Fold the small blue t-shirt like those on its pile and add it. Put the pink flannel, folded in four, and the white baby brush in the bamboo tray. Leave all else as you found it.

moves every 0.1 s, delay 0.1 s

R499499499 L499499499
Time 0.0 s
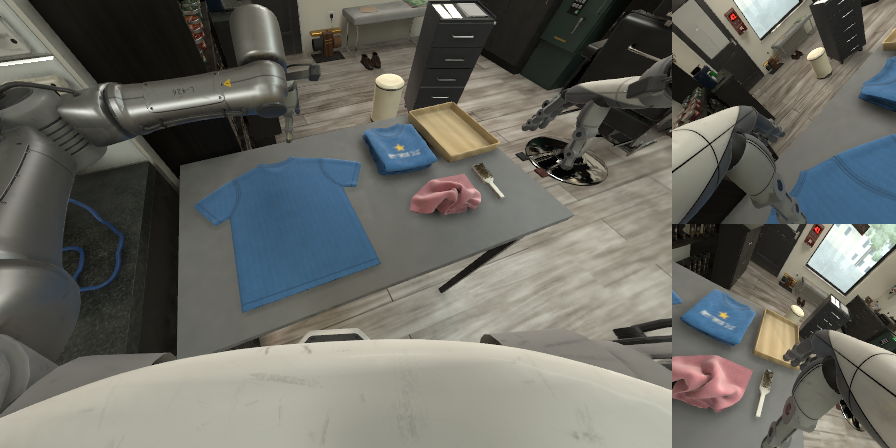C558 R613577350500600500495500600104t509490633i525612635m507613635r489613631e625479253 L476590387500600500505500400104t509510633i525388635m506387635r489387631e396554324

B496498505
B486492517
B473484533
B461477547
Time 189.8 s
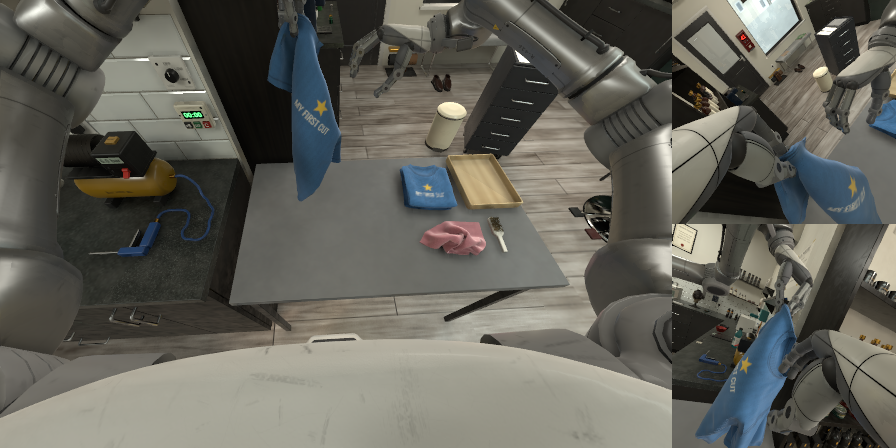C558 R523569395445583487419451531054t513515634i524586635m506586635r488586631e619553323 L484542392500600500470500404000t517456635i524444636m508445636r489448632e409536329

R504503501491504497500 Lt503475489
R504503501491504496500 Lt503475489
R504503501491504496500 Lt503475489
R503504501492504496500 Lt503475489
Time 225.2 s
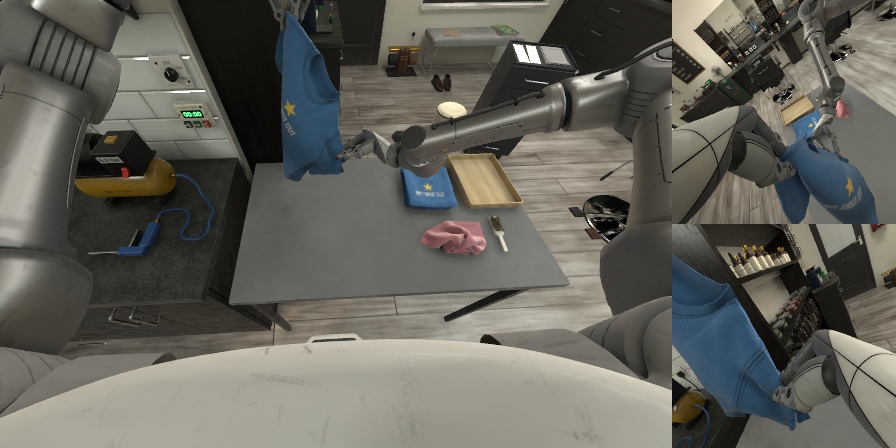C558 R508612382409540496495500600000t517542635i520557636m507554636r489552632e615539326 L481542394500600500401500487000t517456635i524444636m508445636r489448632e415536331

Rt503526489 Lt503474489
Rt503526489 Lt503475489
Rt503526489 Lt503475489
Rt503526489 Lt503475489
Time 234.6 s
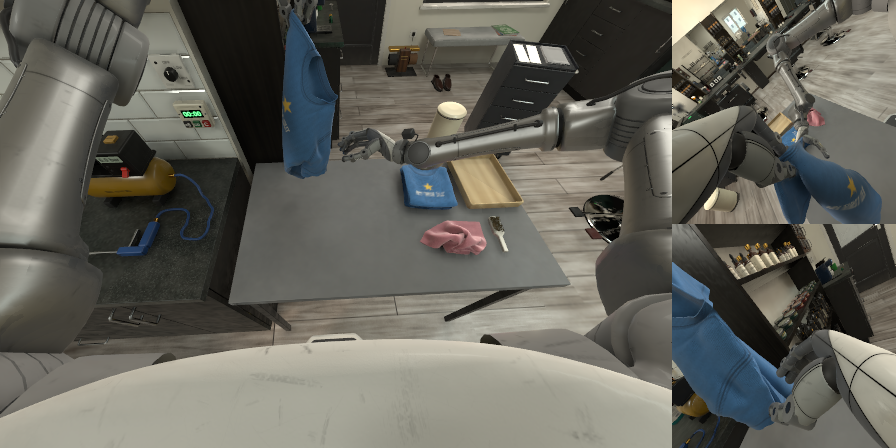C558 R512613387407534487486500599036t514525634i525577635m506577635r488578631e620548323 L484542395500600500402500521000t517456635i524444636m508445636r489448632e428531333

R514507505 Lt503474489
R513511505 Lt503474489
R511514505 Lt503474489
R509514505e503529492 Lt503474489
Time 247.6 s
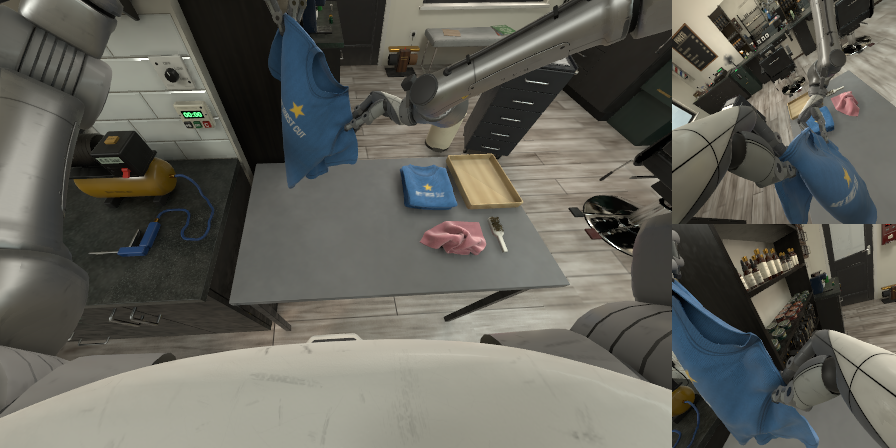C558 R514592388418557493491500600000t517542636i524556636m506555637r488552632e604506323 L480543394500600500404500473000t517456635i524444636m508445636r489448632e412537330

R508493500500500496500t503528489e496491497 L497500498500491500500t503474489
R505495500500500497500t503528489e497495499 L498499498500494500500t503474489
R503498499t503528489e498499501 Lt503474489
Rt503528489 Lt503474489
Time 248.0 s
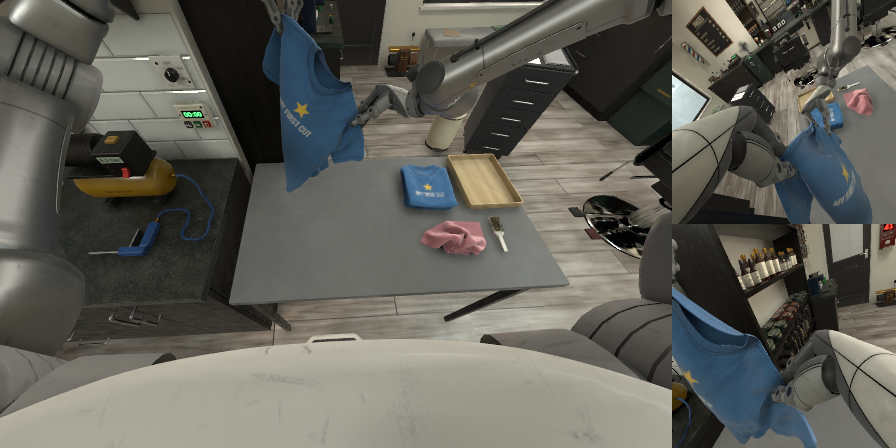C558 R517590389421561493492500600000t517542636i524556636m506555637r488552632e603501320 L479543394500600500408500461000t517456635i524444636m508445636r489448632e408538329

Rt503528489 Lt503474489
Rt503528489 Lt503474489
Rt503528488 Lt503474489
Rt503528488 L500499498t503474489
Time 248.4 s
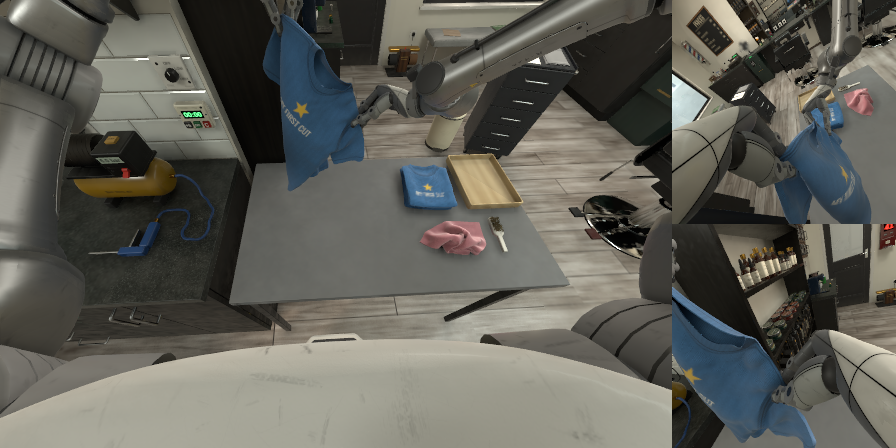C558 R517590389422562493492500600000t517542636i524556636m506555637r488552632e603500320 L478543394500600500408500461000t517456635i524444636m508445636r489448632e408538328

Rt503528489 Lt503474489
Rt503528489 L501499499t503474489
Rt503528489 Lt503474489
Rt503528489 Lt503474489
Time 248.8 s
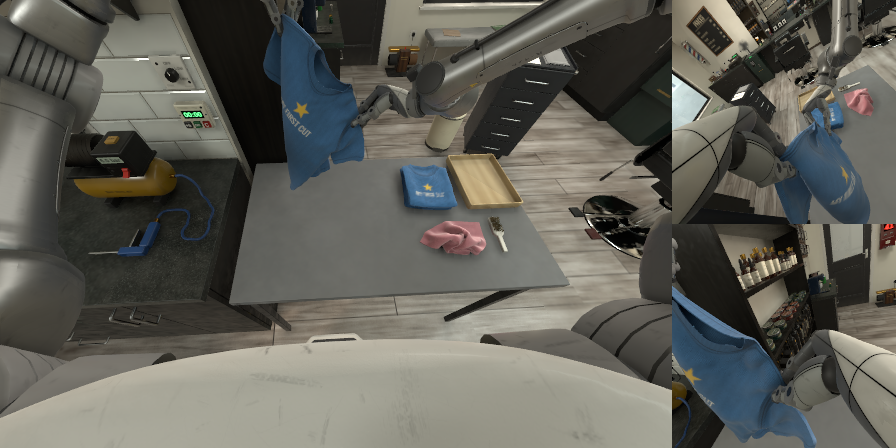C558 R517590389422562493491500600000t517542636i524556636m506555637r488552632e603500320 L479543394500600500408500461000t517456635i524444636m508445636r489448632e408538328

Rt503528489 Lt503474489
Rt503528489 Lt503474489
Rt503528489 Lt503474489
Rt503528489 Lt503474489
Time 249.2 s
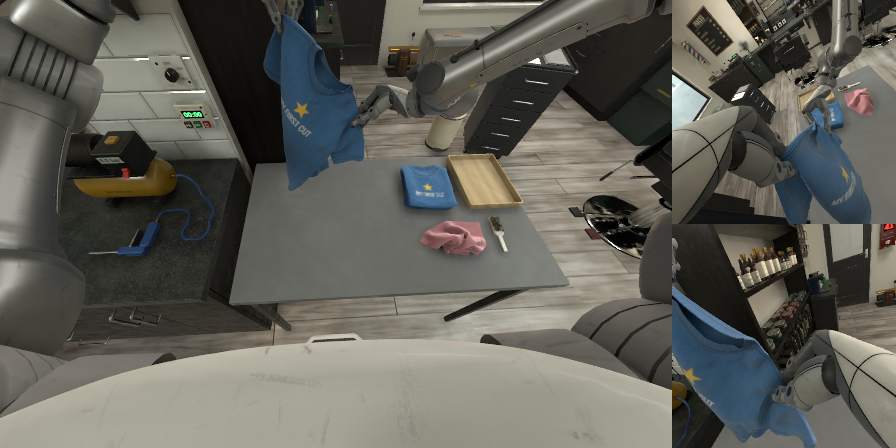C558 R517590389422562493491500600000t517542636i524556636m506555637r488552632e603500320 L479543394500600500408500461000t517456635i524444636m508445636r489448632e408538329

Rt503528489 Lt503474489
Rt503528488 Lt503474489
Rt503528488 Lt503474489
Rt503528489 Lt503474489
Rt503528489 Lt503474489
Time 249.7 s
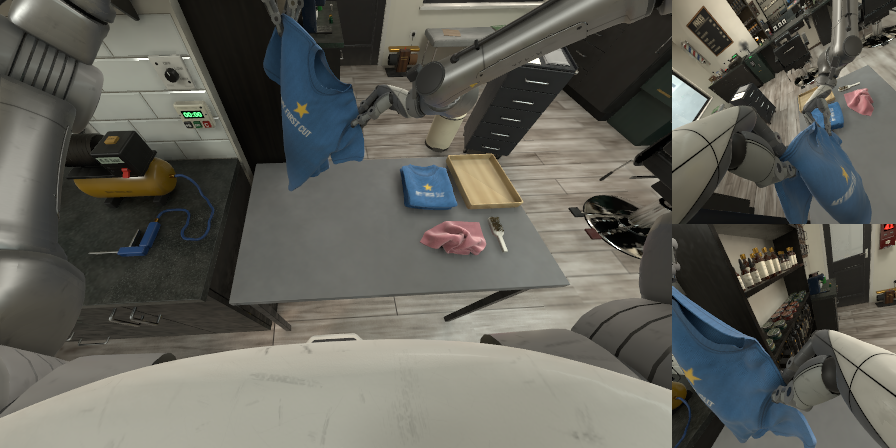C558 R517590389422562493491500600000t517542636i524556636m506555637r488552632e603500320 L479543394500600500408500461000t517456635i524444636m508445636r489448632e408538329

Rt503528489 Lt503474489
Rt503528489 Lt503474489
Rt503528489 Lt503474489
Rt503528489 Lt503474489
Rt503528489 Lt503474489
Rt503528489e505508502 Lt503474489
Rt503528489 Lt503474489
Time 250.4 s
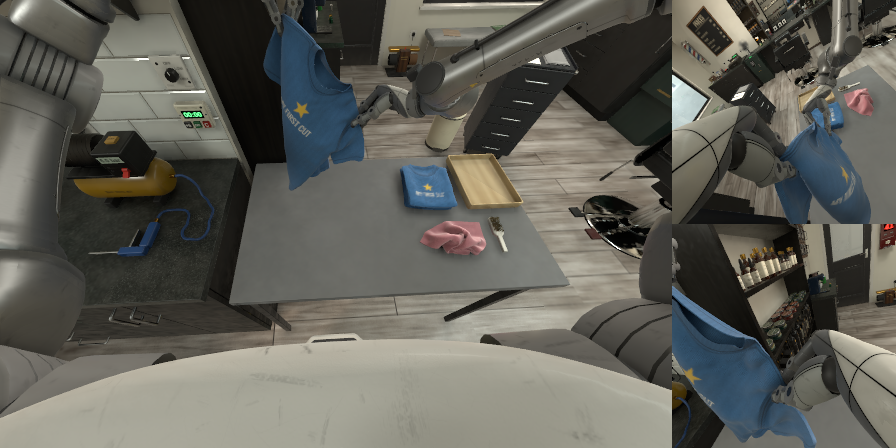C558 R517590389422562493491500600000t517542636i524556636m506555637r488552632e603500320 L479543394500600500408500461000t517456635i524444636m508445636r489448632e408538329

Rt503528488 Lt503474489
Rt503528488 Lt503474489
Rt503528489 L499499498t503474489
Rt503528489 Lt503474489
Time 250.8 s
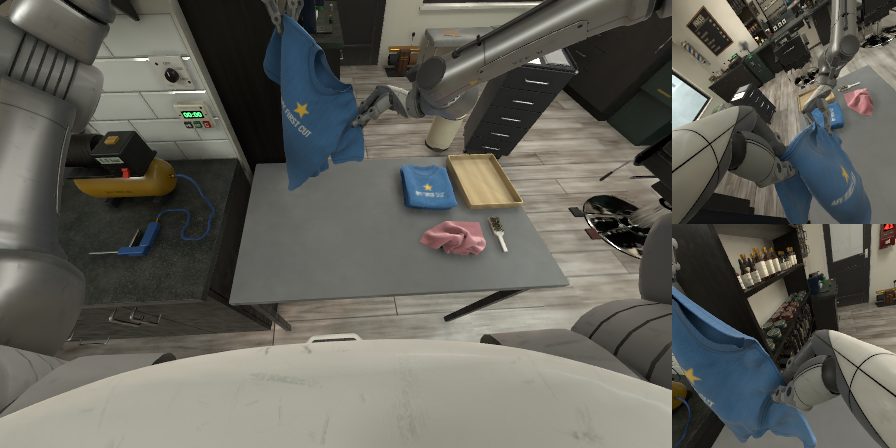C558 R517590389422562493492500600000t517542636i524556636m506555637r488552632e604502320 L479543394500600500408500461000t517456635i524444636m508445636r489448632e408538328

Rt503528489 Lt503474489
Rt503528489 Lt503474489
Rt503528489 Lt503474489
Rt503528489 Lt503474489
Rt503528489 Lt503474489
R500498499t503528489 Lt503474489
R500498503501499499500t503528489 L498499499500498500500t503474489
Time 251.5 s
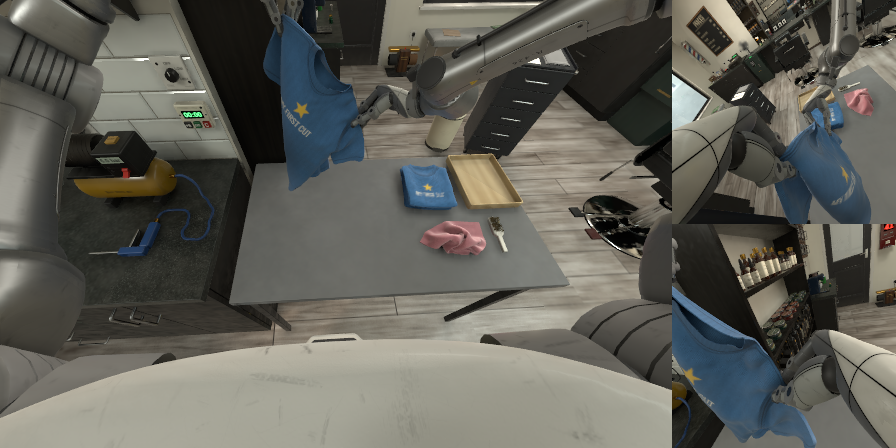C558 R517590389422562493492500600000t517542636i524556636m506555637r488552632e604502320 L479543394500600500408500461000t517456635i524444636m508445636r489448632e408538328

R500497508501497497500t503528488 L496500501500495500500t503474489
R501495514501494495500t503528488 L494501503501491500500t503474489
R502494519501492494500t503528489 L492502504501489500500t503474489
R503492522502490493500t503528489 L490503504500487500500t503474489
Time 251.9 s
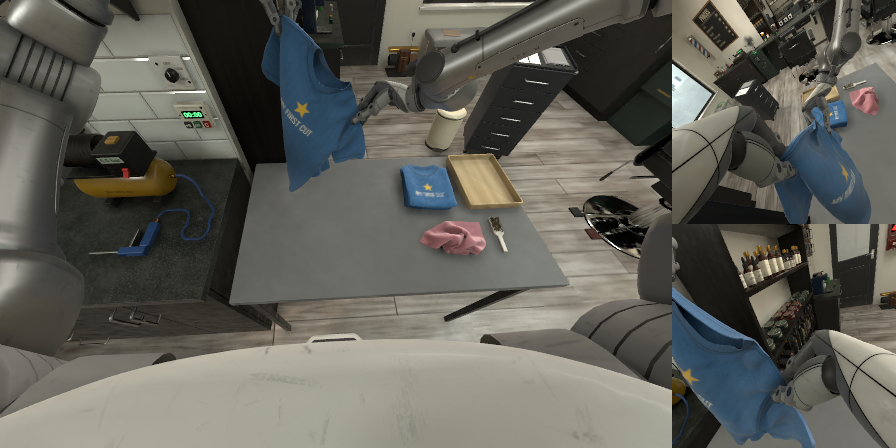C558 R517589391423564491488500599000t517542636i524556636m506555637r488552632e604503321 L478544395500600500410500457000t517456635i524444636m508445636r489448632e407538328

R504490522502490492500t503528489e509527508 L490504505500486500500t503474489
R506488520502491491500t503528489e505521507 L490505505500485500500t503474489
R506487517503493490500t503528489e497511507 L490505505500485500500t503474489
R504485514504496489500t503528489 L490504504500485500500t503474489
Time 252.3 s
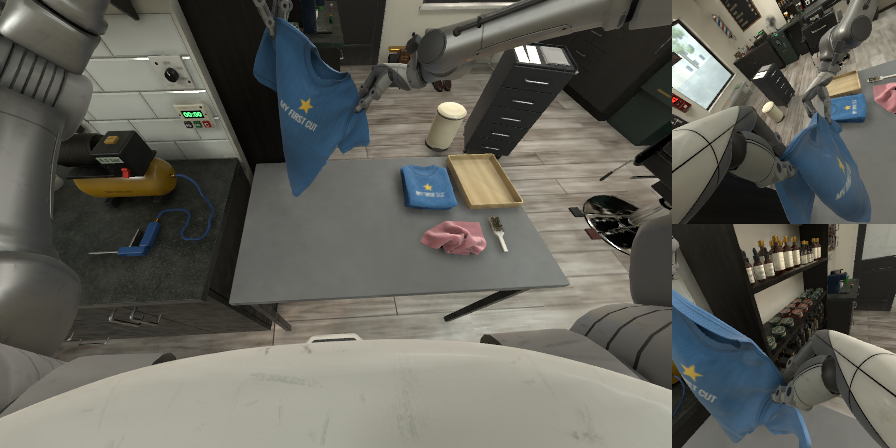C558 R520586401435573481473500596000t517542636i524556636m506555637r488552632e607510323 L473546398500600500421500438000t517456635i524444636m508445636r489448632e403540326

R504484512504499488500t503528489 L490505504501484500500t503474489
R503481511505500487500t503528488 L491506505501484499500t503474489
R504480509505500486500t503528488 L492506505500485499500t503474489
R503479506505500486500t503528489 L493507505499485499500t503474489
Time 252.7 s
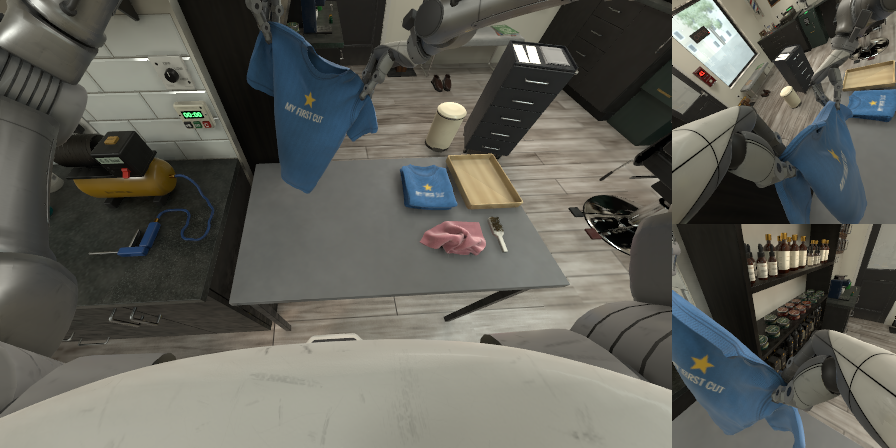C558 R522580408448584483469500595000t517542636i524556636m506555637r488552632e601504323 L469549401500600500438500422000t517456635i524444636m508445636r489448632e401541325

R503479504505501486500t503528489 L493507505499485498500t503474490
R502479501504502486500t503528489 L493508504500485498500t503475490
R500478499504503487500t503528489 L493508504500485498500t503474489
R499477497504503487500t503528489 L493508504500485499500t503475489
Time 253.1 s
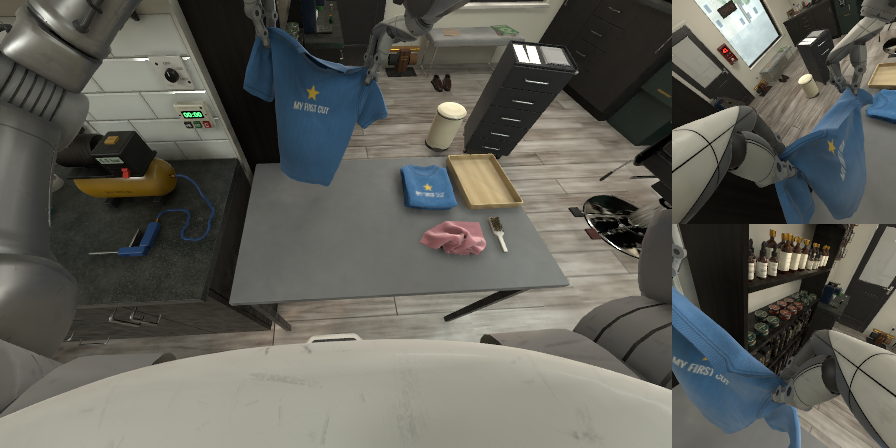C558 R525573411466593489470500596000t517542636i524556636m506555637r488552632e590491320 L466552404503600499456500410000t517456635i524444636m508445636r489448632e399543324

R500477497504503486500t503528489 L494509505500485499500t503475489e500503500
R500477497503504487500t503528489e473482491 L495509504499486499500t503475489
R499479498503503489500t503528488e481489494 L496508503499488499500t503474489
R500484498503502491500t503528488e488495498 L498506502500490499500t503474489
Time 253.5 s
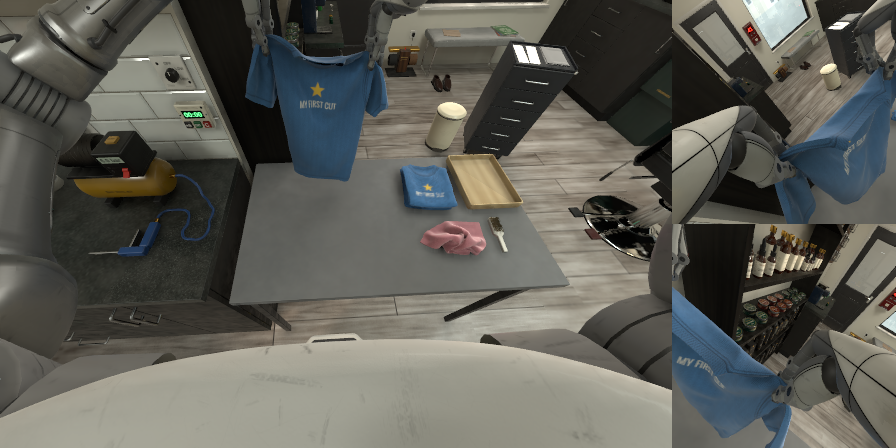C558 R526563411483598495475500597000t517542636i524556636m506555637r488552632e579479315 L464556406505600499477500403000t517457635i524444636m508445636r489448632e399545324

R500488498502502493500t503528489e493498500 L499504502500493499500t503474489
R500493498t503528489 L500502500500496500500t503474490
Rt503528489 L500500499t503474490
Rt503528489 Lt503474489
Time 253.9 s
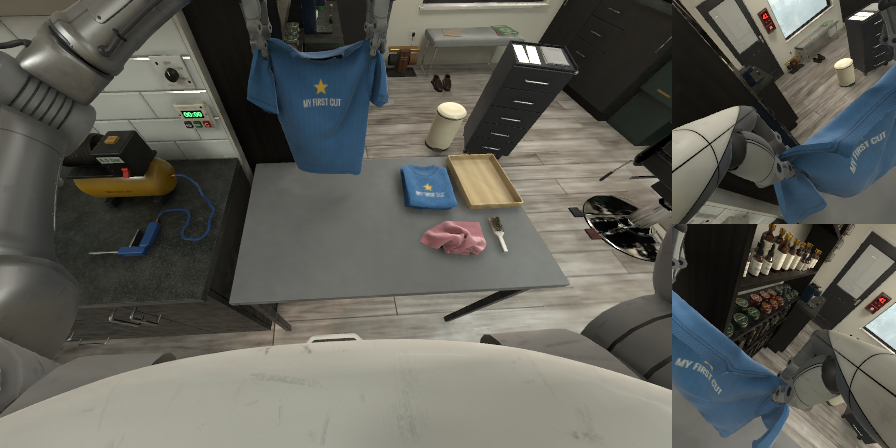C558 R526558411493600498478500598000t517542636i524556636m506555637r488552632e575476312 L463558407507600499487500401000t517456635i524444636m508445636r489448632e399546325

Rt503528489 Lt503475489
Rt503528489 Lt503475489
Rt503528489 Lt503475489
Rt503528489 L501499498t503474489
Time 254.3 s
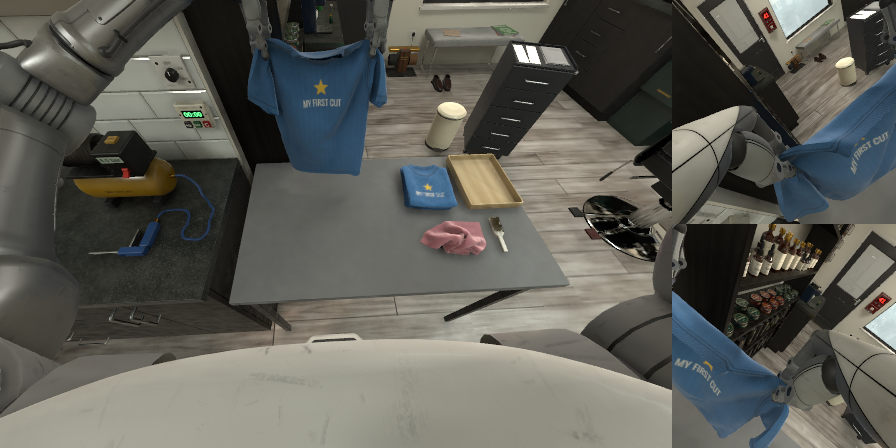C558 R526558411493600498478500598000t517542636i524556636m506555637r488552632e575476313 L463558407507600499488500401000t517456635i524444636m508445636r489448632e399546325

R501500498t503528488 Lt503474489
Rt503528488 Lt503474489
Rt503528489 L501499499t503474489
Rt503528489 Lt503474489
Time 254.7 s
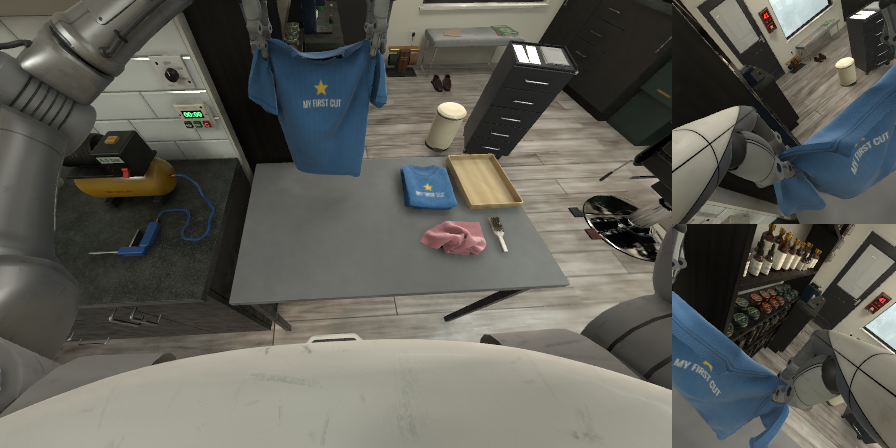C558 R526558411493600498478500598000t517542636i524556636m506555637r488552632e575476313 L463558407507600499488500401000t517456635i524444636m508445636r489448632e399546325

Rt503528489 Lt503474489
Rt503528489 Lt503474489
Rt503528489 Lt503474489
Rt503528489 Lt503474489
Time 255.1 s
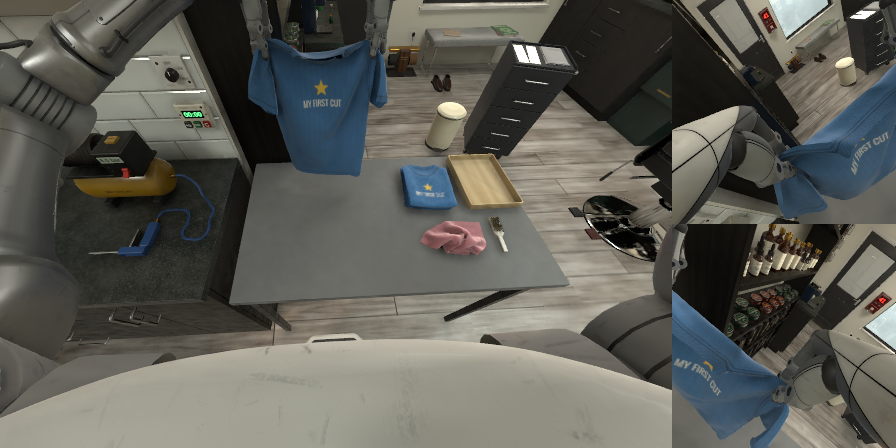C558 R526558411493600498478500598000t517542636i524556636m506555637r488552632e575476313 L463558407507600499487500401000t517456635i524444636m508445636r489448632e400546325

Rt503528489 Lt503474489
Rt503528488 Lt503474489
Rt503528488 Lt503474489
Rt503528489 Lt503474489
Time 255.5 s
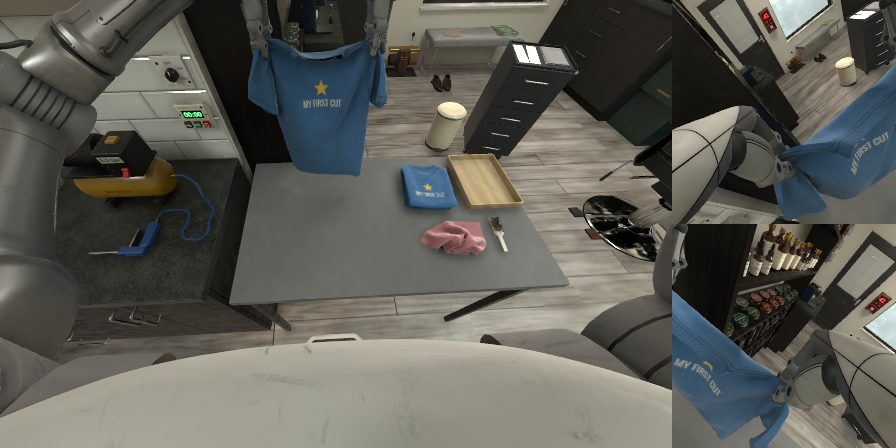C558 R526558411493600498478500598000t517542636i524556636m506555637r488552632e575476313 L463558407507600499487500401000t517456635i524444636m508445636r489448632e400546325

Rt503528489 Lt503474489
Rt503528489 Lt503474489
Rt503528489 Lt503474489
Rt503528489 Lt503474489
Rt503528489 Lt503474489
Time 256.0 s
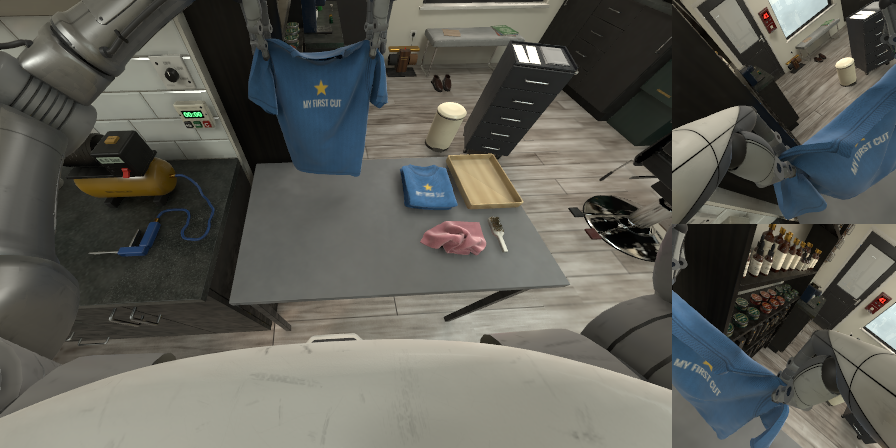C558 R526558411493600498478500598000t517542636i524556636m506555637r488552632e576476313 L463558407507600499487500401000t517456635i524444636m508445636r489448632e400546325

Rt503528489 Lt503474489
R501499500t503528488 L501499500t503474489
R500500506t503528488e505514512 L500500506t503474489
R500502513t503528489e508522518 L500502514t503474489
R500506521t503528489e507529523 L500505521t503474489
R500509525t503528489e502532525 L499508525t503474489
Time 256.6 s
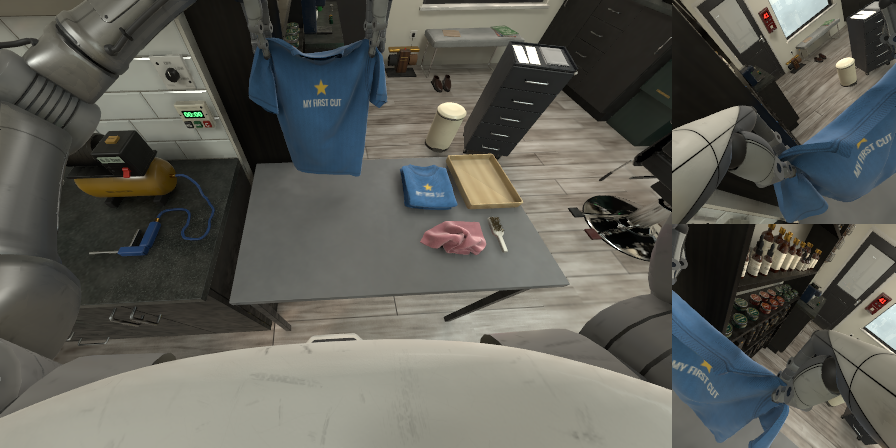C558 R525559414493600498478500597000t517542636i524556636m506555637r488552632e578480316 L463559411507600499487500401000t517456635i524444636m508445636r489448632e402546326

R500513527t503528489e496532525 L499512526t503474489
R499517525501500500500t503528489 L499516525t503474489
R498522520t503528489 L499521521t503474489
R499525512t503528489 L499525512t503474489
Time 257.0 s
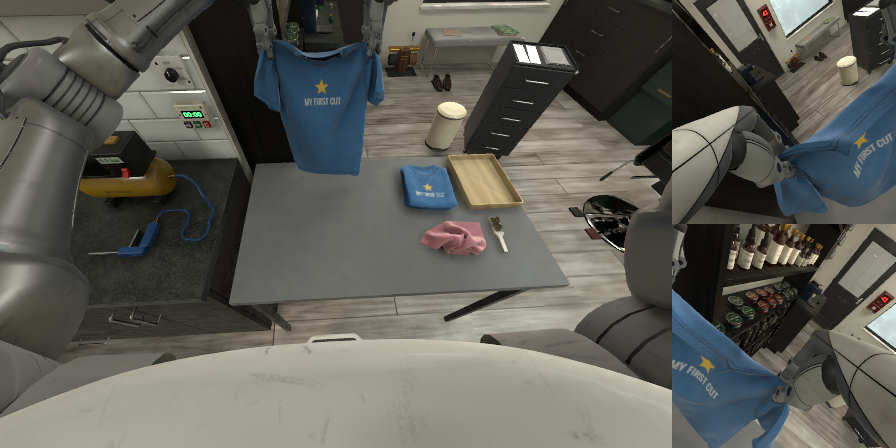C558 R525565425493600498478501597000t517542636i524556636m506555637r488552632e577492324 L463564422507600498487499401000t517456635i524444636m508445636r489448632e408546328

R500527497t503528488 L499528496t503474489
R501526483t503528488e505504501 L501527483t503474489
R502524474t503528489e513503499 L501525475t503474489
R502522471t503528489e520508500 L501522472t503474489
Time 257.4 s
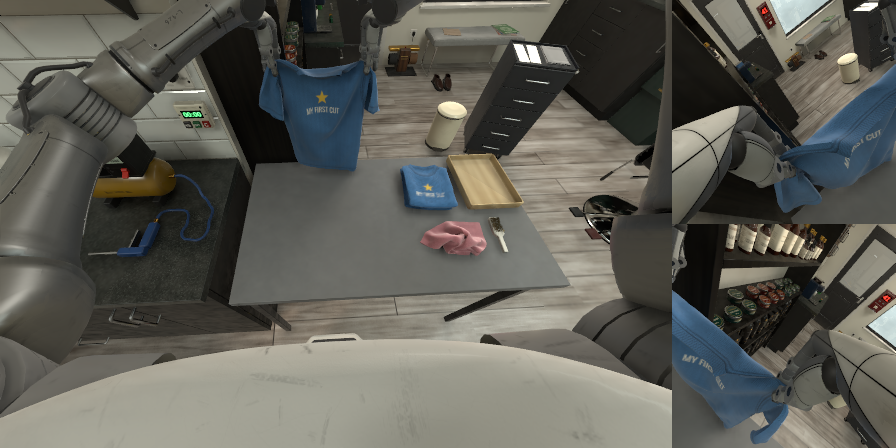C558 R525576425493600498478500598000t517542636i524556636m506555637r488552632e576496326 L463576422506600499487500401000t517456635i524444636m508445636r489448632e407554327

R502523471t503528489e525514502 L502522472t503474489
R502523472t503528489e529519503 L502522473t503474489
R502522472t503528489e526518502 L502522473t503474489
R502521471t503528489 L501521472t503474489
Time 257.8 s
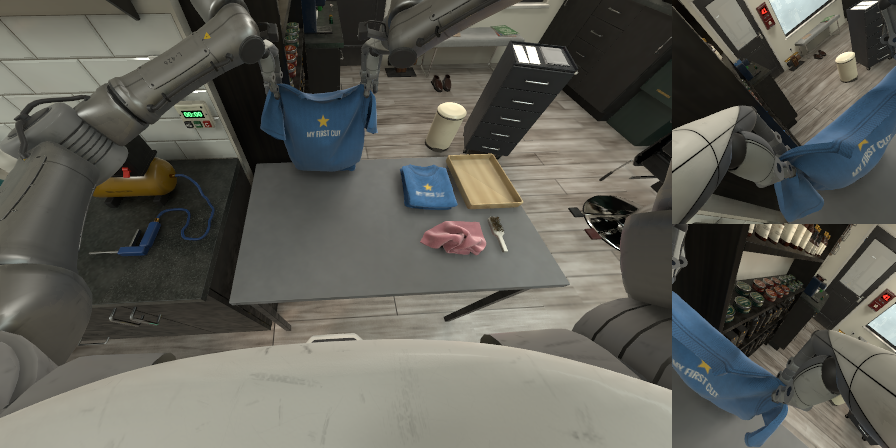C558 R525585415494600499478500598000t517542636i524556636m506555637r488552632e587499326 L463585412506600500488501401000t517456635i524444636m508445636r489448632e399562323

R502521471t503528488 L501521471t503474489
R501521472t503528488 L501521472t503474489
R501523472t503528489 L502522473t503474489
R502523474t503528489 L502523474t503474489
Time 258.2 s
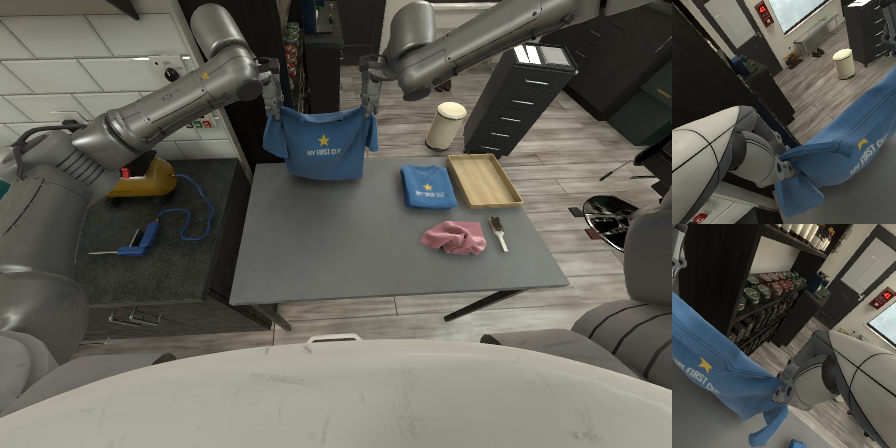C558 R526595403494600499478499598000t517542636i524556636m506555637r488552632e596504326 L464595400506600500488501401000t517456635i524444636m508445636r489448632e392569318

R503525474t503528489 L501523474t503474489
R502524474t503528489 L501523474t503474489e491514488
R501524474t503528489 L501524474t503474489e491513488
R501524474t503528489 L501524474t503474489
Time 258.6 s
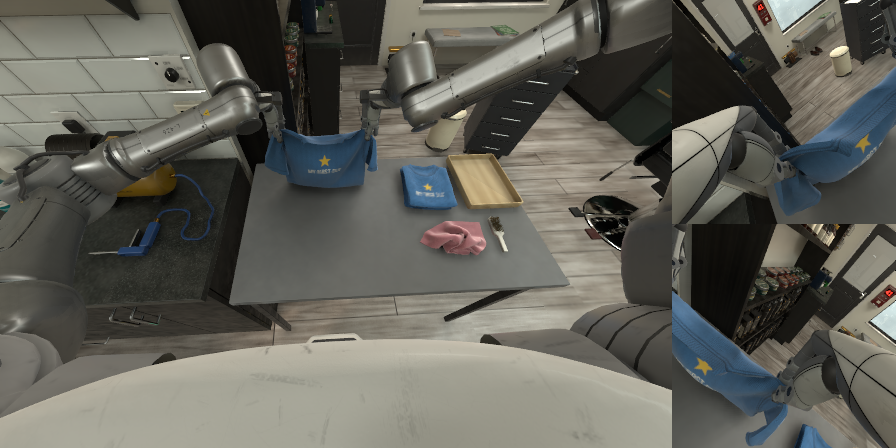C558 R527605393493600499478499598000t517542636i524556636m506555637r488552632e603511326 L464605390507600500488501401000t517456635i524444636m508445636r489448632e388576312

R501524474t503528488e507518503 L501523475t503474489
R501523474t503528488 L502523475t503474489
R502524474t503528489 L502524474t503474489
R502524474t503528489 L502524474t503474489
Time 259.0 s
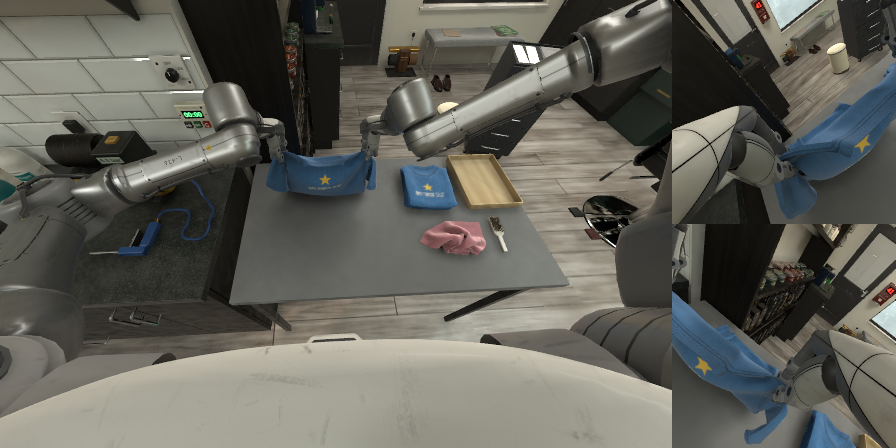C558 R527615383493600499478500598000t517542636i524556636m506555637r488552632e607519327 L465615379506600500488500401000t517456635i524444636m508445636r489448632e384583306

R501524474t503528489 L502523474t503474489
R501524474t503528489e503521503 L501524474t503474489
R501524475t503528489 L501524475t503474489
R501523475t503528489 L501524475t503474489
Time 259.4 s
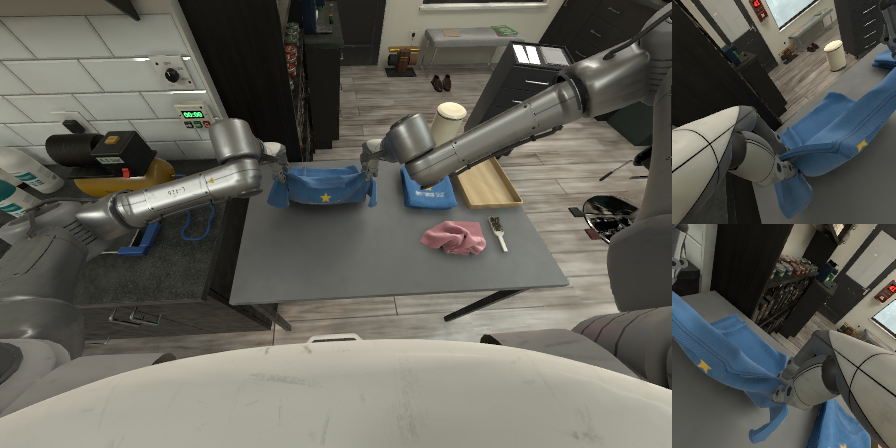C558 R528626372493600499478500598000t517542636i524556636m506555637r488552632e610528327 L465625369506600500488500401000t517456635i524444636m508445636r489448632e382590300

R501523474t503528488 L502524474t503474489
R502524474t503528488 L502523474t503474489
R502524474t503528489e500522502 L502523474t503474489
R501524474t503528489 L501524474t503474489
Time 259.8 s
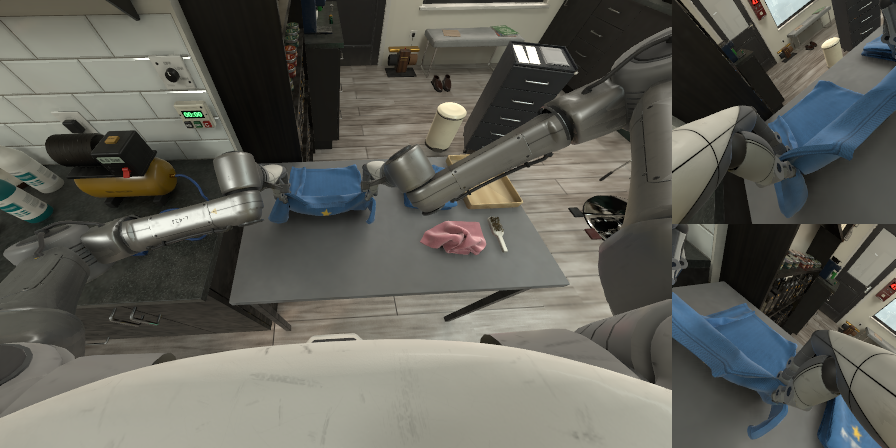C558 R528636362493600499478500598000t517542636i524556636m506555637r488552632e612538328 L466635359507600499488500401000t517456635i524444636m508445636r489448632e381598293

R501523474t503528489 L501524474t503474489
R501523474t503528489 L501523474t503474489e498513483
R501521476t503528489 L502520477t503474489
R501518480t503528488 L501517480t503474489
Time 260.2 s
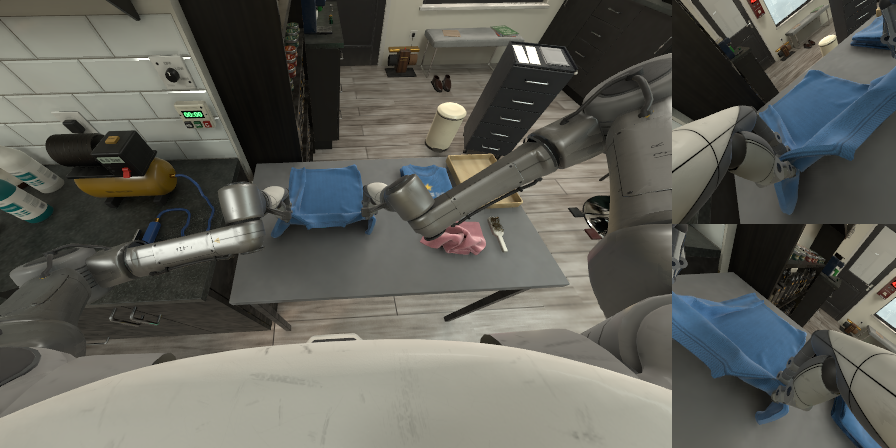C558 R529646352493600499478500598000t517542636i524556636m506555637r488552632e613548328 L466646348507600499487500401000t517456635i524444636m508445636r489448632e380604285

R501513484t503528488 L501513484t503474489
R501508489t503528489 L500509489t503474489
Rt503528489 Lt503474489
R500501498t503528489 L500501498t503474489
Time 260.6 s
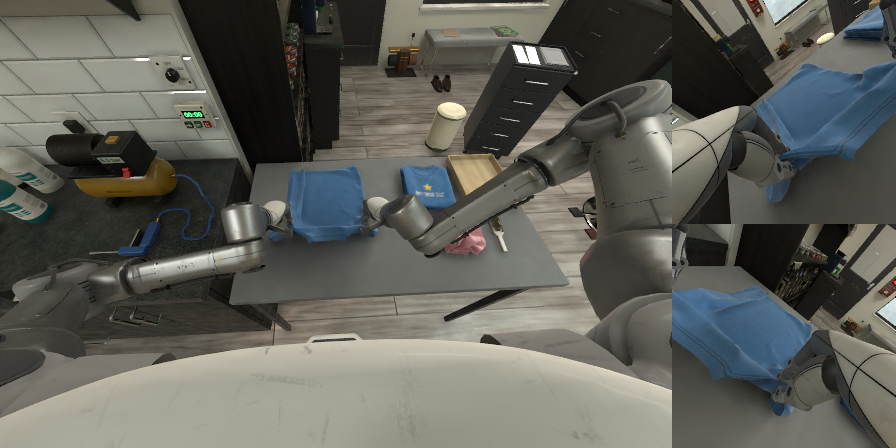C558 R529652345493600499478500598000t517542636i524556636m506555637r488552632e613556328 L467652342506600499487500401000t517456635i524444636m508445636r489448632e379608280

Rt503528489 Lt503474489
Rt503528489 Lt503474489
Rt503528488 Lt503474489
Rt503528488 Lt503474489
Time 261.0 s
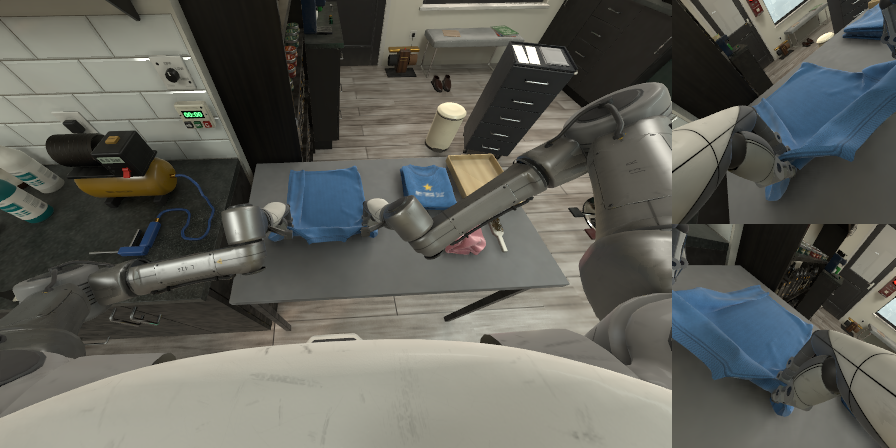C558 R529652345493600499478500598000t517542636i524556636m506555637r488552632e613556328 L467652342506600499487500401000t517456635i524444636m508445636r489448632e379608279

R501499500t503528489 Lt503474489
Rt503528489 Lt503474489
Rt503528489 L500499500t503474489
Rt503528489 Lt503474489
Rt503528489 Lt503474489
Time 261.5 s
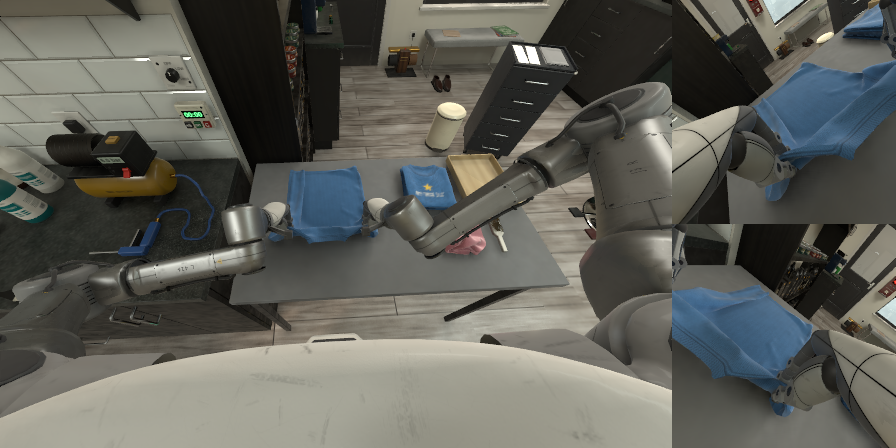C558 R529652345493600499478500598000t517542636i524556636m506555637r488552632e614556327 L467652342506600499487500401000t517456635i524444636m508445636r489448632e379608279

Rt503528489 Lt503474489
Rt503528488 Lt503474489
Rt503528488 Lt503474489
Rt503528489 Lt503474489
Rt503528489 Lt503474489
R500501497t503528489 L500501497t503474489
R500503495t503528489e497501502 L500503495t503474489
R500505492t503528489 L500506492t503474489
R500507489t503528488 L500508489t503474489
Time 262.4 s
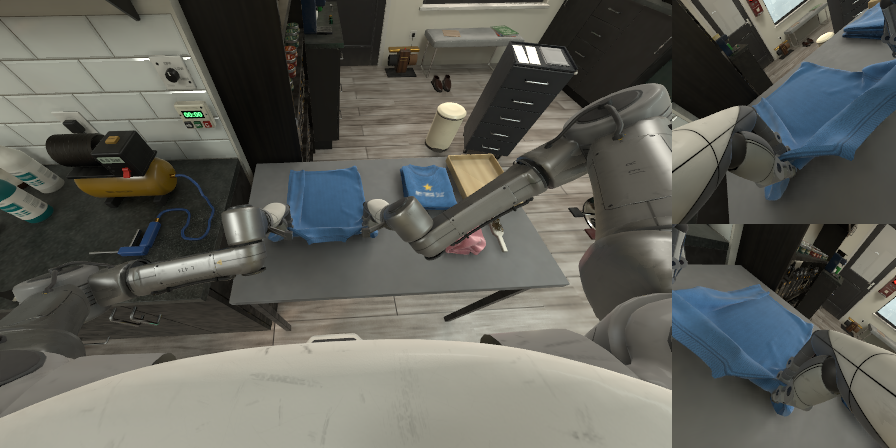C558 R529653344493600499478500598000t517542636i524556636m506555637r488552632e613556328 L466653341506600499487500401000t517456635i524444636m508445636r489448632e379609279

R501510486t503528488 L501510486t503474489
R501512485t503528489 L501511485t503474489
R501512484t503528489 L501512484t503474489
R501511484t503528489 L501512484t503474489
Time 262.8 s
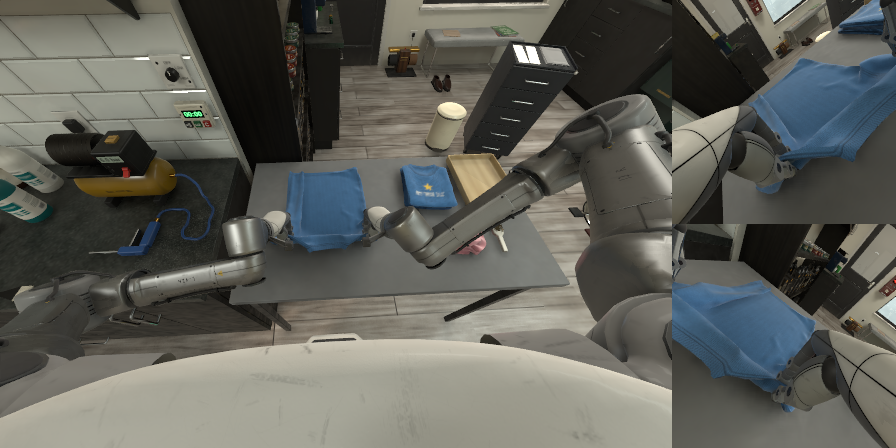C558 R529656340493600499478500598000t517542635i524556636m506555637r488552632e613561327 L467656337506600499488500401000t517456635i524444636m508445636r489448632e379611275

R501511484t503528489e498513499 L501511484t503474489e500504489
R501512484t503528489e497512499 L501511484t503474489e499503489
R500512486t503528488 L501511486t503474489e500504490
R500511488t503528488 L501512487t503474489
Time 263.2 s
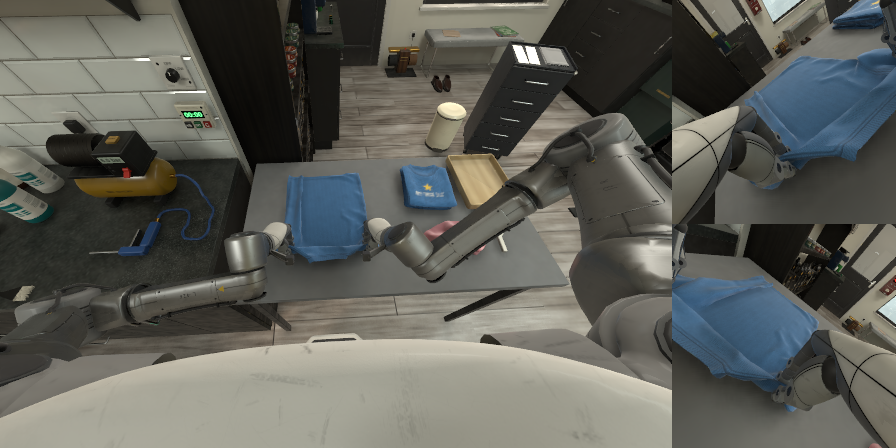C558 R530662333493600499478500598000t517542636i524556636m506555637r488552632e613567326 L467662330506600499487500401000t517456635i524444636m508445636r489448632e379614269

R501509490t503528489 L500510490t503474489
R501507493t503528489 L500507493t503474489
R500504495t503528489 L501504496t503474489
Rt503528489 Lt503474489
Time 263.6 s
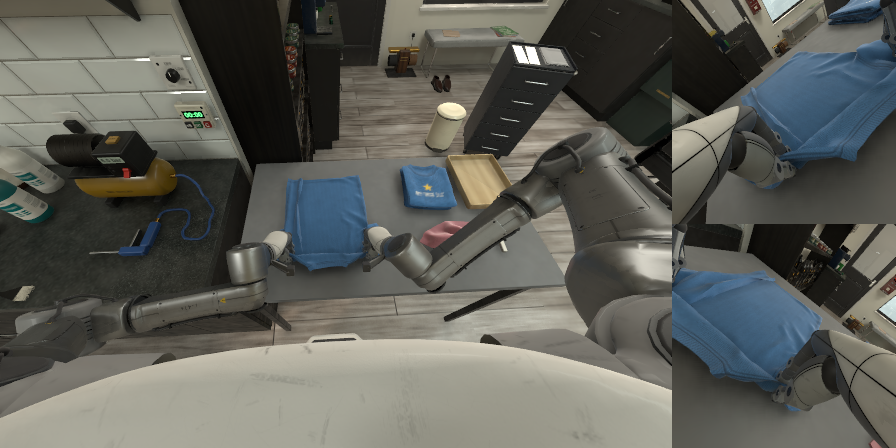C558 R530666329493600499478500598000t517542636i524556636m506555637r488552632e612572325 L467666326506600499487500401000t517456635i524444636m508445636r489448632e379616265

Rt503528489 Lt503474489
Rt503528489 L500499499t503474489
Rt503528488 Lt503474489
Rt503528488 Lt503474489
Rt503528489 Lt503474489
Rt503528489 Lt503474489
R500500498t503523491i499489496m500493496r500503500 L500499498t502479492i498513495m498506497r500497500
R500500497t500505496i501503499m501506498r500508500 L500499497t500497497i501498499m499493499r500492500
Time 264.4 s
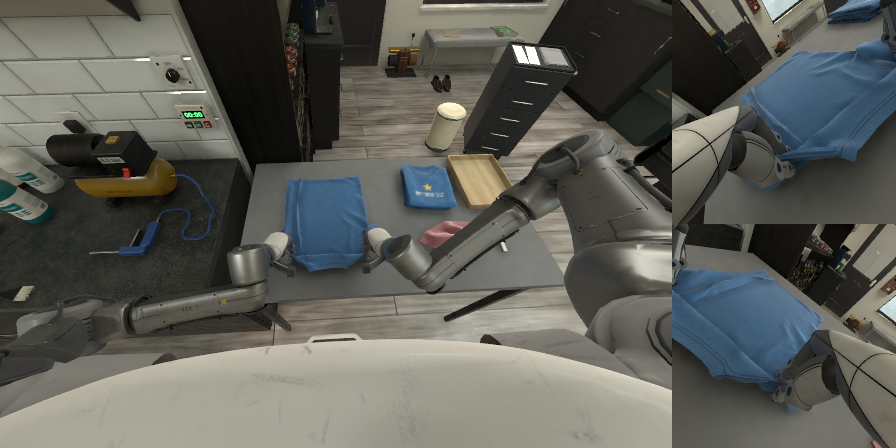C558 R530667329493600499478500598000t517542636i524556636m506555637r488552632e612573325 L467667326506600499487500401000t517456635i524444636m508445636r489448632e379617265

R501499496t498487499i501516501m500517499r500520501 L500500496t497515499i501484501m499484500r500481501
R501499495t497481499i500517499m500520499r500522500 L500500495t497520499i500480500m500480500r500478501
R501499495t497480500i500520499m499517500 L500499495t497521500i499481499m500485499r500486499
R500500495t498490500i500510499r500509499 L500499495t498510500i500491498m500491499r500491499
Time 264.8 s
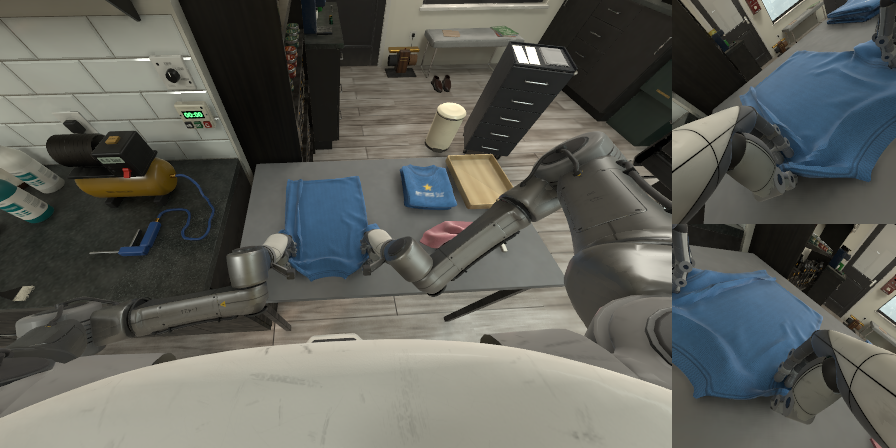C558 R530667328493600499478500598027t515529634i525571636m507573636r488573632e613573325 L467667324507600499487500401027t515471634i525427637m506428636r489427632e379617264

R500500495m500503500 L501500494t500503500i500497499m500496500
R500500494 L501500494
R501499494 L501499494
R501499493 L500499494
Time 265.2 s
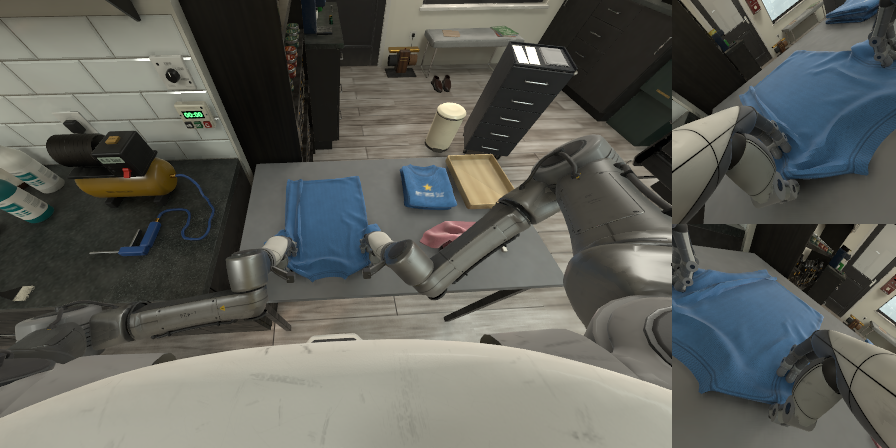C558 R530667326493600499478500598040t514523634i525578635m506578636r488579631e613575324 L467667322506600499488500401039t514477634i525422635m506422635r489422631e379617263

R500499493e498501501 L500499493
R500499492e498500502 L501499492
R500499492e500503499 L501499492
R500499492e504507495 L500499492
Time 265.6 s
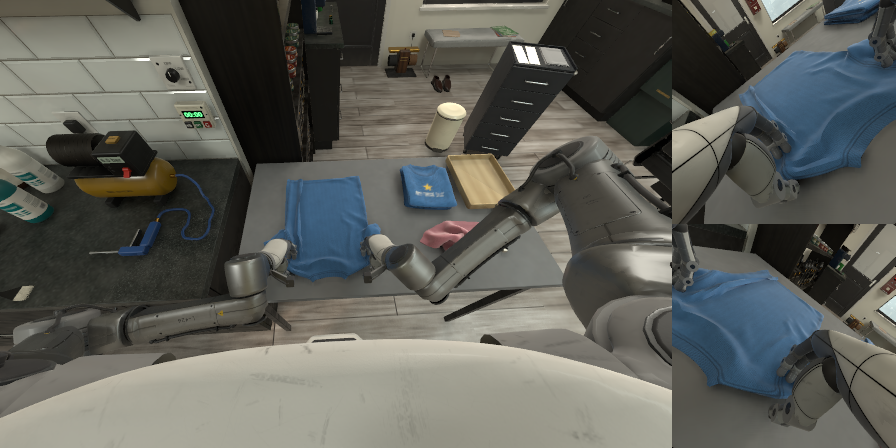C558 R530667323493600499478500598040t514523634i525578635m506578636r488579631e613575324 L468667320507600499487500401039t514477634i525422635m506422635r489422631e379618261

R501498491e506509493 L500498491
R501497491e507509492 L501497490
R501493492 L500493492
R501489494 L500489495
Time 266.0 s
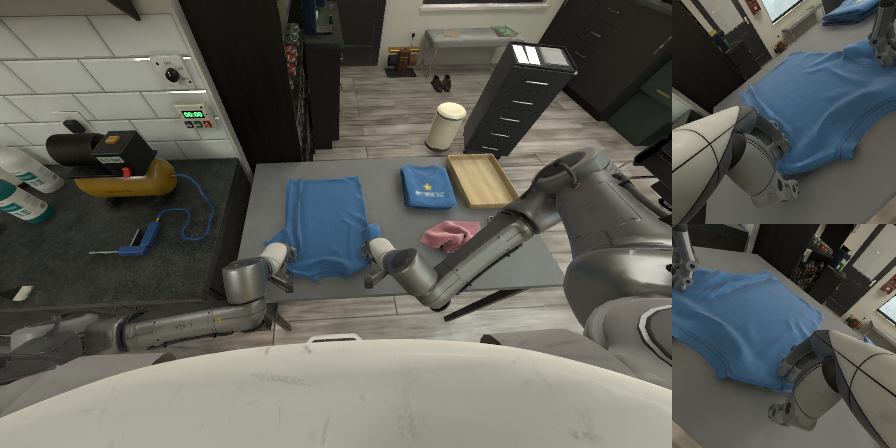C558 R530666320493600498478500598040t514523634i525578635m506578636r488579631e615579322 L468666317507600499488500401039t514477634i525422635m506422635r489422631e379618259

R502484497500499500500 L498484497500501500500
R504478499500498499500 L496478498500502501500e492489510
R509475502501495498500 L491474501500505502500e487481514
R513473506501493497500 L486472505500507503500e482474514
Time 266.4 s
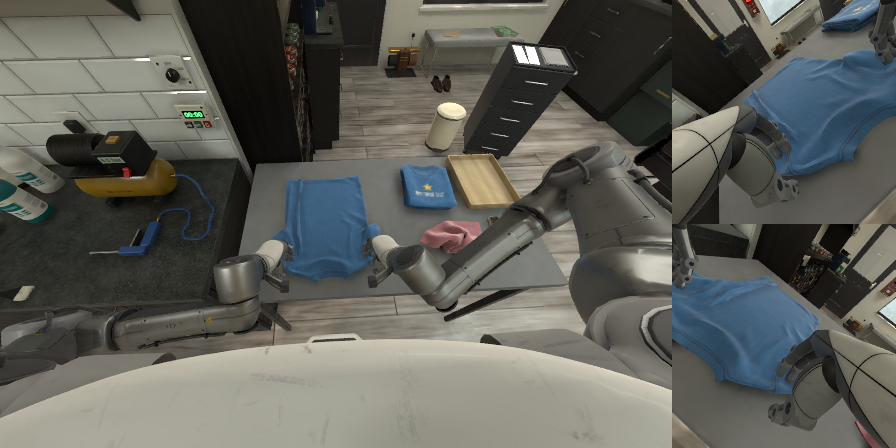C558 R532658319494600499476500597040t514523634i525578635m506578636r488579631e617575321 L466658316506600499485500401039t514477634i525422635m506422635r489422631e377616260

R514476507501493497500 L490475507501508502500e496497494
R511484506500495498500 L493483506501506502500e523538458
R509490504500496499500 L496488505502504501500e557569436
R508491503501497499500 L492490504501503502500e580572433
